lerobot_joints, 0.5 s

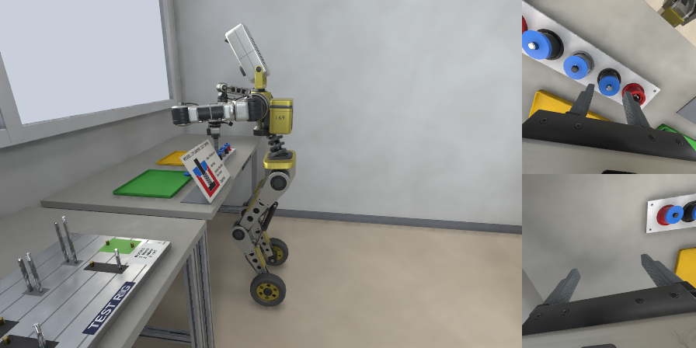R joints 102 82 -89 122 -81 101 -145, 336 -348 172, 0 0 -100, -9 100 0, 110. L joints 86 21 -93 125 -95 89 -58, 282 26 76, -1 0 -100, -30 95 0, 52. Torso joints 379. Base. Camera -151 1414 449, 12 -93 -34, -99 -13 0
{"right_j1.pos": 102.0, "right_j2.pos": 82.4, "right_j3.pos": -88.5, "right_j4.pos": 121.7, "right_j5.pos": -81.4, "right_j6.pos": 100.6, "right_j7.pos": -144.9, "right_grip.pos": 100, "left_j1.pos": 86.1, "left_j2.pos": 20.9, "left_j3.pos": -92.6, "left_j4.pos": 124.9, "left_j5.pos": -94.9, "left_j6.pos": 88.7, "left_j7.pos": -58.1, "left_grip.pos": 47, "t1.pos": 379.1, "forward.pos": 0.0, "left.pos": 0.0, "turn_left.pos": 0.0}

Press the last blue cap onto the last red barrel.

{"right_j1.pos": 102.0, "right_j2.pos": 82.4, "right_j3.pos": -88.5, "right_j4.pos": 121.7, "right_j5.pos": -81.4, "right_j6.pos": 100.6, "right_j7.pos": -144.9, "right_grip.pos": 100, "left_j1.pos": 87.3, "left_j2.pos": 31.5, "left_j3.pos": -91.0, "left_j4.pos": 127.7, "left_j5.pos": -93.0, "left_j6.pos": 89.4, "left_j7.pos": -59.5, "left_grip.pos": 47, "t1.pos": 379.0, "forward.pos": 0.0, "left.pos": 0.0, "turn_left.pos": 0.0}
